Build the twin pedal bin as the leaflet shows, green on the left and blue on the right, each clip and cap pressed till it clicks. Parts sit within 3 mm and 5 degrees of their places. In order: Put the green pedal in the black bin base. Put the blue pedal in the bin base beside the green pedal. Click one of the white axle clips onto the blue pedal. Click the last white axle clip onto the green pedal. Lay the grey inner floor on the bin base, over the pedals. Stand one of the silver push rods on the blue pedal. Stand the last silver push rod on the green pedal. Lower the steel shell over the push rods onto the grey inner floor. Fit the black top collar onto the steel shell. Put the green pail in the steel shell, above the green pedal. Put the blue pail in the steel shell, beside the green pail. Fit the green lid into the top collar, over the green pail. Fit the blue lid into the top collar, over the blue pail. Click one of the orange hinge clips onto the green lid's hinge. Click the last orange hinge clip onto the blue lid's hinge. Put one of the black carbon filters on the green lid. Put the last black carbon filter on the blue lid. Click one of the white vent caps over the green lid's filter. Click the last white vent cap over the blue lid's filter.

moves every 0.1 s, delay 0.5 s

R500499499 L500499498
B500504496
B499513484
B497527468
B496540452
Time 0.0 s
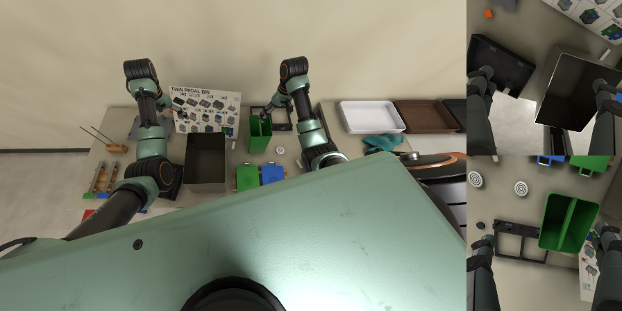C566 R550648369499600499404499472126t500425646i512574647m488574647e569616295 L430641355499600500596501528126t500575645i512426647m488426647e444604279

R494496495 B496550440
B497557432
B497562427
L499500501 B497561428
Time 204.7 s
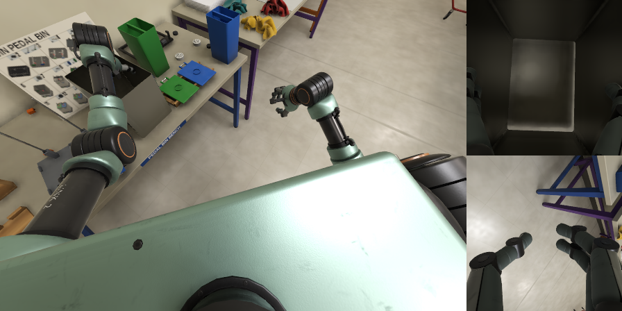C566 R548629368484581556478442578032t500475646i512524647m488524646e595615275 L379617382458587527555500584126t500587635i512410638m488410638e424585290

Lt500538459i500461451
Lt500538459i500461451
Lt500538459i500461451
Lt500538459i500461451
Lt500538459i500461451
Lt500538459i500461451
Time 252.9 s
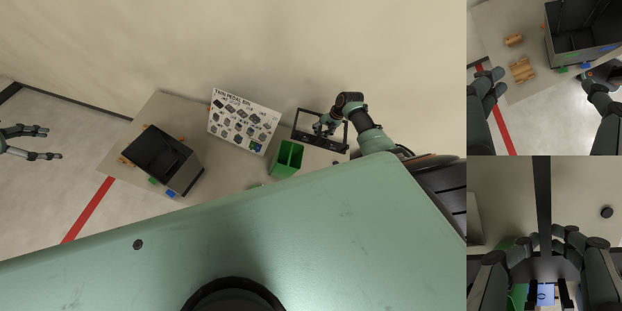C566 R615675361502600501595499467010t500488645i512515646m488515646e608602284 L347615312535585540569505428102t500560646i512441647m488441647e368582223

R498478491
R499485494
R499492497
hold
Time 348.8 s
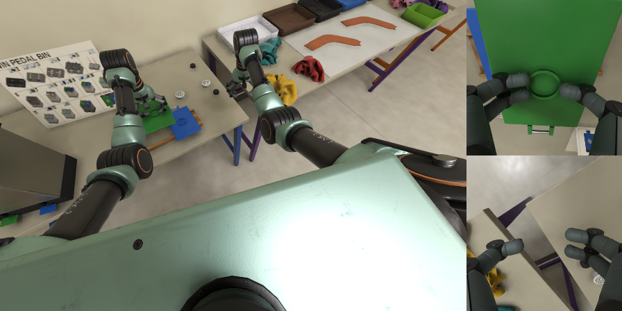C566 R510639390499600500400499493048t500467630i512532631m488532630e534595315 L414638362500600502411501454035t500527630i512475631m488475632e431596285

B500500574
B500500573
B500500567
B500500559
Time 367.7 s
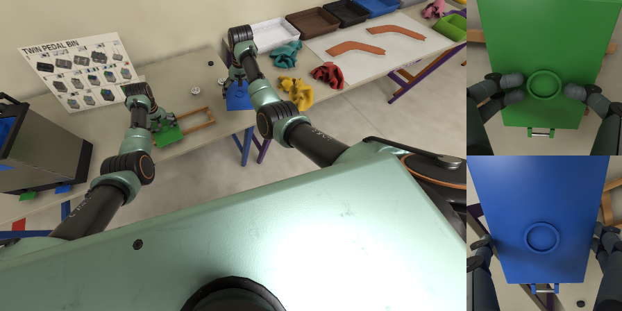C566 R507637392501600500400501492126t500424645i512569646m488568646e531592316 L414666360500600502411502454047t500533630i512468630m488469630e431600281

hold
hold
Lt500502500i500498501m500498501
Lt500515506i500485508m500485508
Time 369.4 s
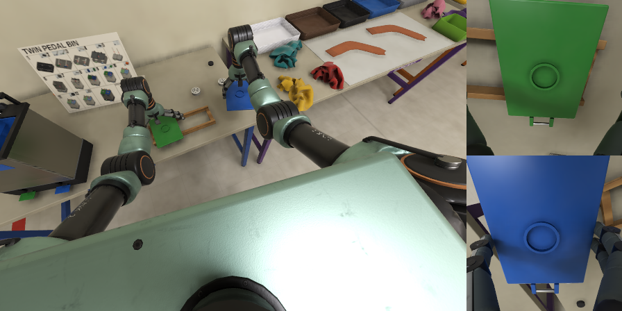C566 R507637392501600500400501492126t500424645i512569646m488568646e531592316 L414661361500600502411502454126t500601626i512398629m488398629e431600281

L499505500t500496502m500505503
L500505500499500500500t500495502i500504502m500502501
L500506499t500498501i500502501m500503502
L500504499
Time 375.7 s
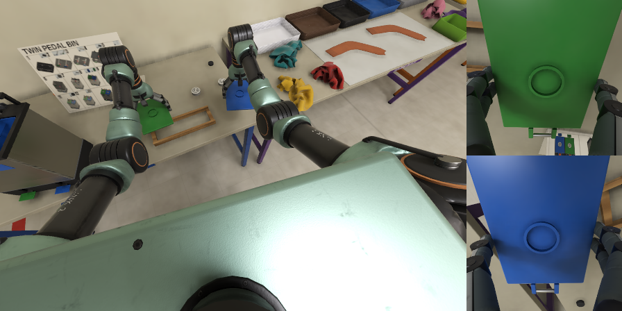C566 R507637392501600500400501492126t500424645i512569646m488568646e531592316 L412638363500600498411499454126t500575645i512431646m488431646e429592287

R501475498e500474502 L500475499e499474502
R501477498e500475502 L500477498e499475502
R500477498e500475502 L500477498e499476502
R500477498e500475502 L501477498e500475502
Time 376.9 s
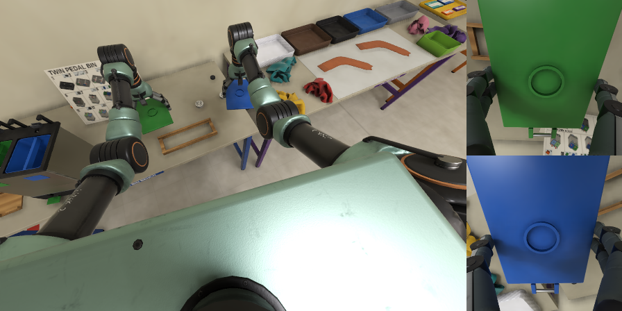C566 R507636392501600500400501492126t500424645i512569646m488568646e531591316 L412637363500600499411499454126t500575645i512431646m488431646e429592287

R501477498e500474502 L501477499e499474502
R501476498e500473502 L500476499e499473502
R501476498e500474503 L500476498e499474502
R500476499e500474503 L500476498e499474502
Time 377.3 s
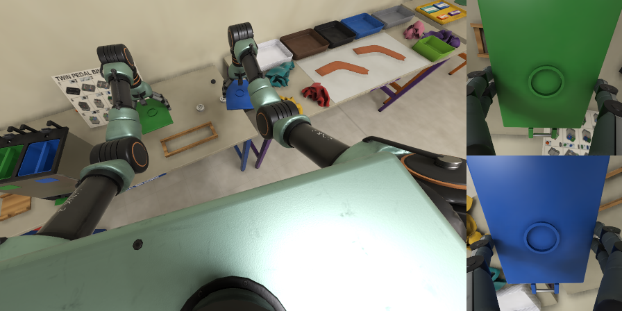C566 R507636392501600500400501492126t500424645i512569646m488568646e531591316 L411637363500600499411499454126t500575645i512431646m488431646e429592287

R500479498e500475502 L501480498e499476502
R500483498e500476502 L501483498e499476502
R501489498e500483502 L501489498e499483501
hold
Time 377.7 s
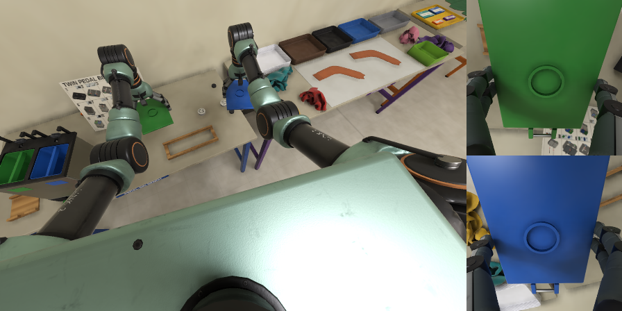C566 R507636392501600500400501492126t500424645i512569646m488568646e531592316 L411637363500600499411499454126t500575645i512431646m488431646e429592287

hold
hold
hold
hold
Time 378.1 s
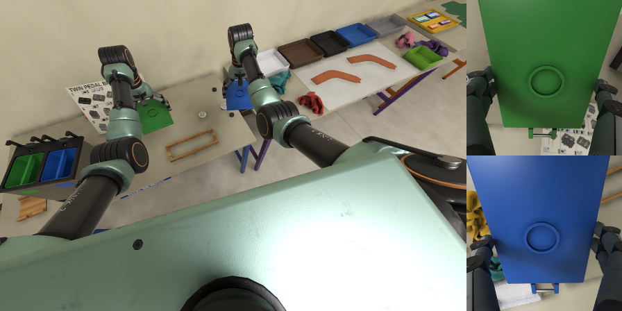C566 R507638392501600500400501492126t500424645i512569646m488568646e532591316 L412639363500600499411499454126t500575645i512431646m488431646e430592287

hold
B499503499
B498508498
B496515497
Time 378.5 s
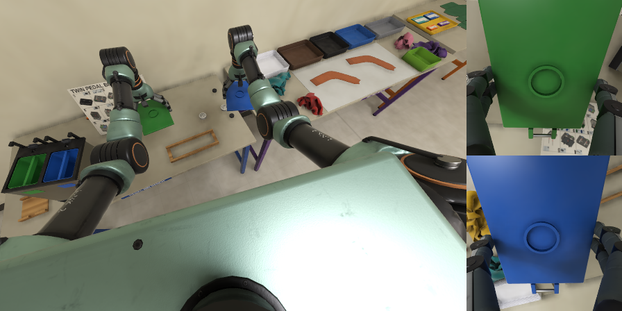C566 R507638392501600500400501492126t500424645i512569646m488568646e532592316 L412639363500600499411499454126t500575645i512431646m488431646e430592287

B494521496
B492527494
B491532493
B490538491
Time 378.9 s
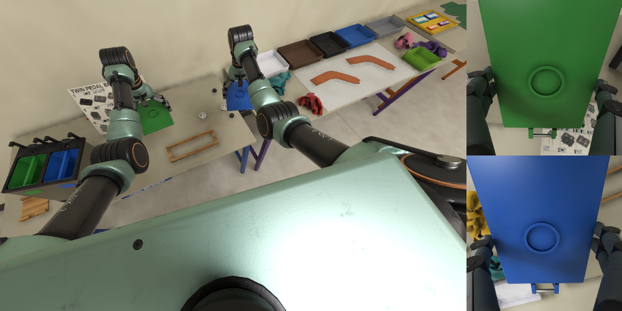C566 R506638392501600500400501492126t500424645i512569646m488568646e531592315 L411639363500600499411499454126t500575645i512431646m488431646e429592286

B488544490
B487549489
B486553488
L498498497 B485557487
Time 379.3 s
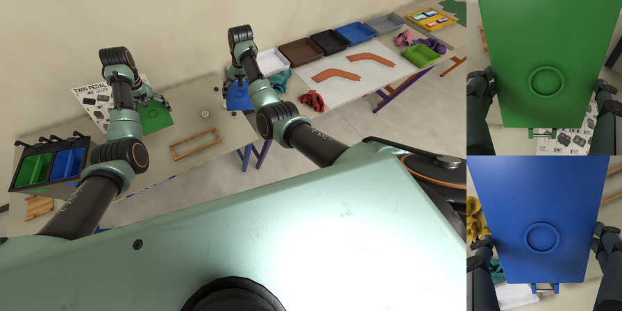C566 R506637392501600500400501492126t500424645i512569646m488568646e531592315 L411639363500600499411499454126t500575645i512431646m488431646e429592286

B483561487
B482565486
B482568485
B482570484
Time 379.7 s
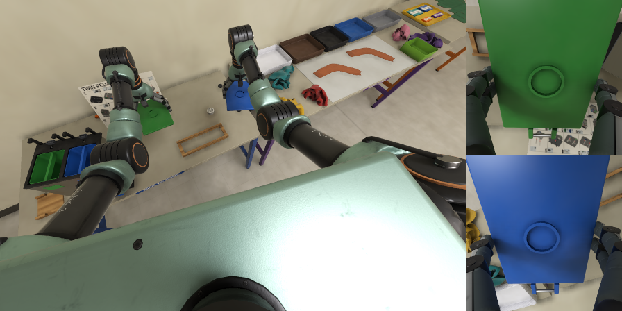C566 R507638392501600500400501492126t500424645i512569646m488568646e533592317 L411639363500600498411499454126t500575645i512431646m488431646e431592287

B481571484
B480574484
B480575483
B480575483
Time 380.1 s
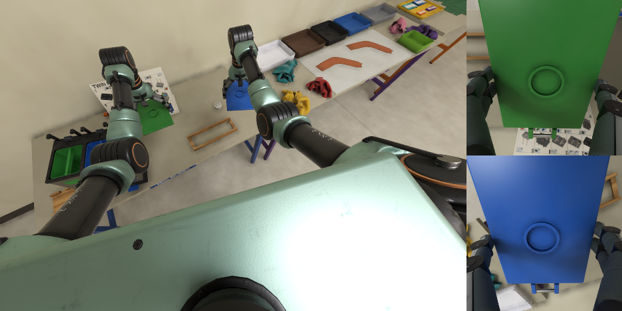C566 R507637392501600500400501492126t500424645i512569646m488568646e534592318 L411639363500600499411499454126t500575645i512431646m488431646e432592288

B480574484
B480575484
B481573484
B481571484
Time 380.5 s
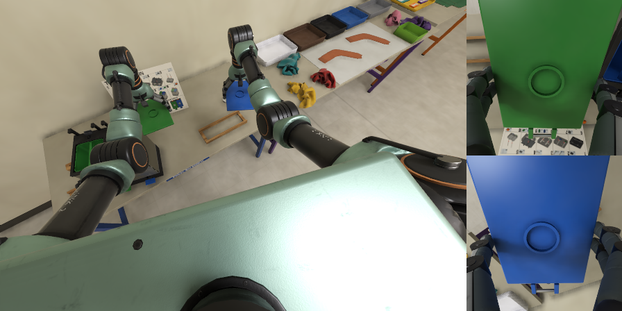C566 R507638392501600500400501492126t500424645i512569646m488568646e534592318 L411639363500600498411499454126t500575645i512431646m488431646e432592288

B482568485
B483565485
B483564485
B484559487
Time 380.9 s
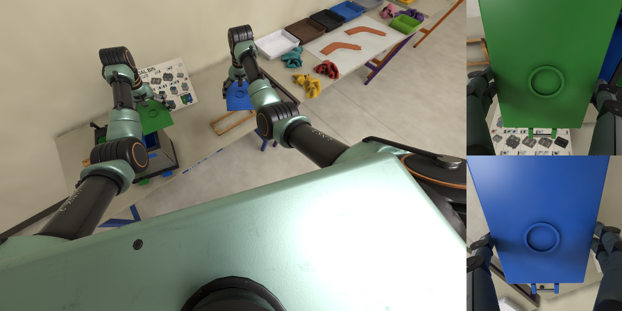C566 R507637392501600500400501492126t500424645i512569646m488568646e534592319 L411639363500600499411499454126t500575645i512431646m488431646e433592289

B485555488
B486552488
B487546489
B488542491
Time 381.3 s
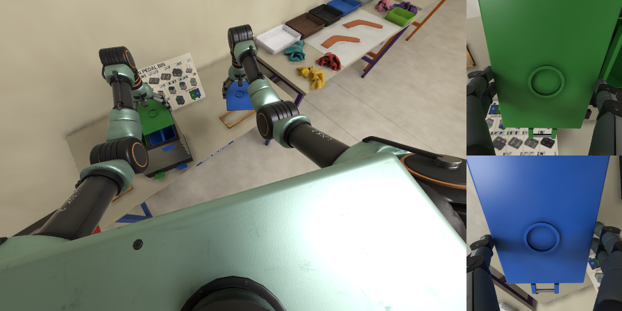C566 R507637392501600500400501492126t500424645i512569646m488568646e534592318 L411639363500600499411499454126t500575645i512431646m488431646e432592288

B490537492
B492530493
B493524495
B495519496
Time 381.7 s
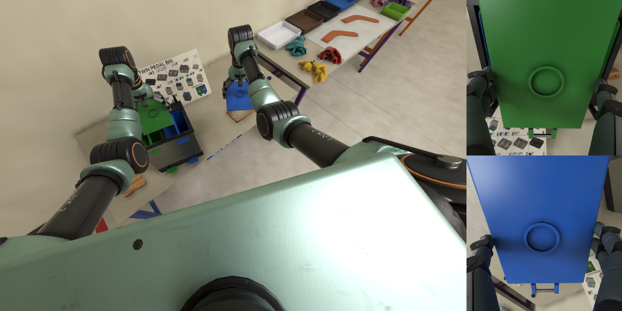C566 R507637392501600500400501492126t500424645i512569646m488568646e532592317 L412639363500600499411499454126t500575645i512431646m488431646e430592287

B497513497
B498507498
hold
hold
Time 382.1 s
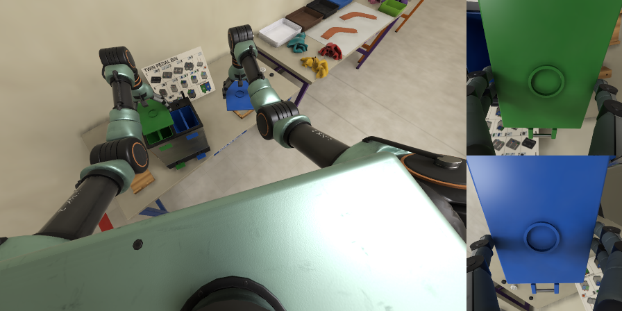C566 R507637392501600500400501492126t500424645i512569646m488568646e533592317 L412639363500600499411499454126t500575645i512431646m488431646e430592287

hold
hold
hold
hold
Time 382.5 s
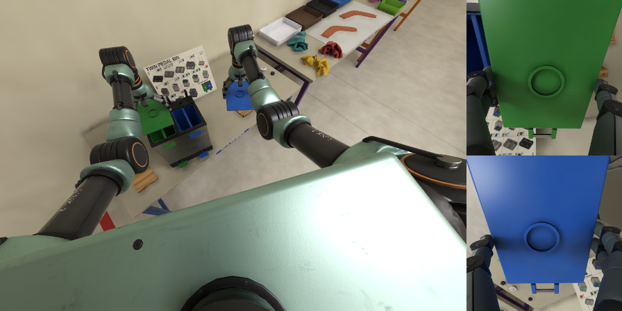C566 R507637392501600500400501492126t500424645i512569646m488568646e532592316 L412639363500600499411499454126t500575645i512431646m488431646e430592287

L499500497
L499503496
L499506495499499499500
L499508495
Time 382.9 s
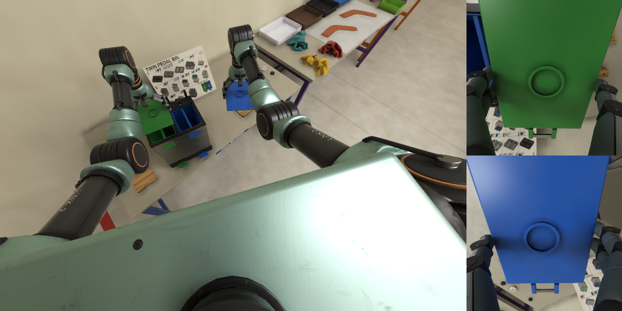C566 R507637392501600500400501492126t500424645i512569646m488568646e531592316 L411639363500600499411499454126t500575645i512431646m488431646e429592287

L497510494498499499500
L497511494
L497511495499499499500
L499512496499500499500
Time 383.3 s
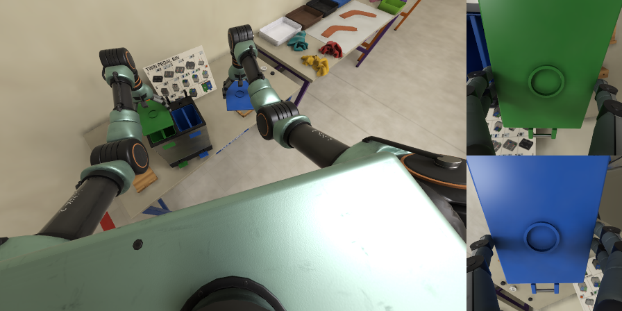C566 R507637392501600500400501492126t500424645i512569646m488568646e532592316 L411640362500600498411499454126t500575645i512431646m488431646e429593286

L499511497499500500500
L500510498499500500500
L500509499
L500508500499500499500
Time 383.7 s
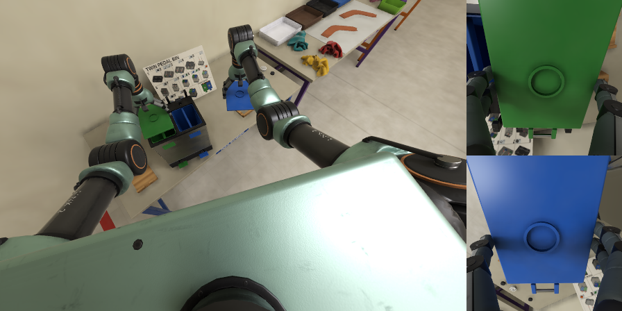C566 R507637392501600500400501492126t500424645i512569646m488568646e532592316 L410645361501600496412499453126t500575645i512431646m488431646e428593286

L500505499
L500502499
L500501497
hold
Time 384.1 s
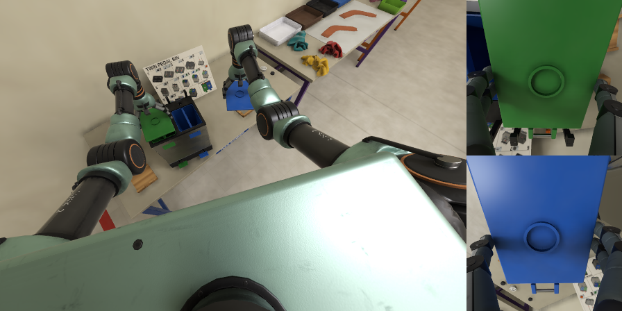C566 R507637392501600500400501492126t500424645i512569646m488568646e532592316 L409651360502600494412499453126t500575645i512431646m488431646e427592286

hold
L501498498
hold
hold
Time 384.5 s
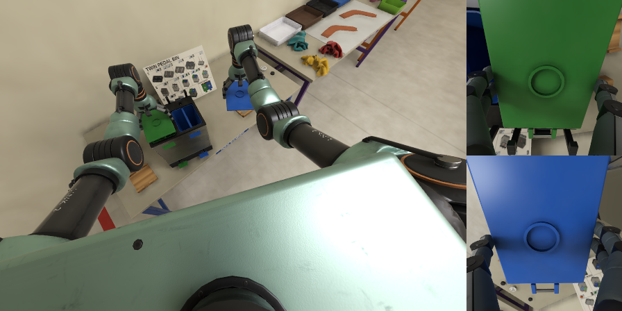C566 R507637392501600500400501492126t500424645i512569646m488568646e532592316 L409653361503600493412499453126t500575645i512431646m488431646e427591287

hold
hold
L501497497
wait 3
L501499497
L501500497
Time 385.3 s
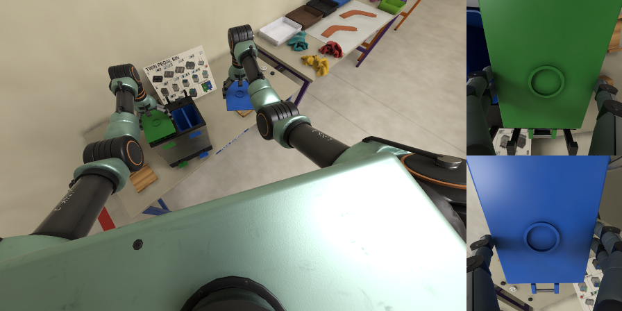C566 R507637392501600500400501492126t500424645i512569646m488568646e532592316 L409653361503600493412499453126t500575645i512431646m488431646e427591287

L501502497
L501502498
L500502498
L501501498
L501501498
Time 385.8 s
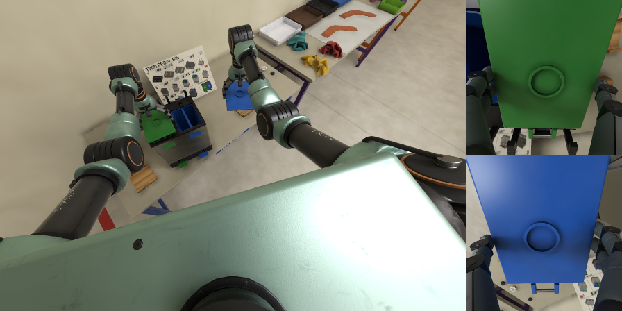C566 R507637392501600500400501492126t500424645i512569646m488568646e532592316 L409653361503600493412499453126t500575645i512431646m488431646e427591287

L501501498
L500501497
L500502497
L500502497
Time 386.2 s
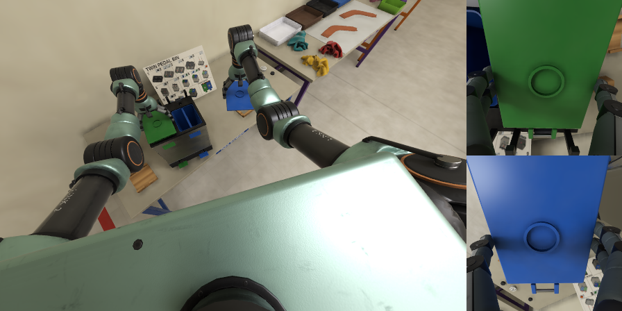C566 R507637392501600500400501492126t500424645i512569646m488568646e532592316 L409655361503600493412499453126t500575645i512431646m488431646e427591287

L501501497
L501498497
hold
hold
